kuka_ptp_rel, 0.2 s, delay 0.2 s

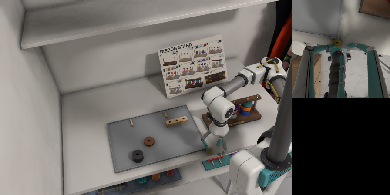R joints 95 37 -91 133 -92 90 41, 311 -62 39, -1 -1 -100, -57 -82 1, 48, tips 0 -30 200, 26 15 200, -26 15 200. Torso joints 258. Base. Camera -201 530 1133, 65 -31 -70, -49 -87 -7

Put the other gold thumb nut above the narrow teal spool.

PTP_REL {A1 0.10, A2 -0.48, A3 0.10, A4 -0.66, A5 0.16, A6 0.07, A7 -6.98}
GRIP(48.0)
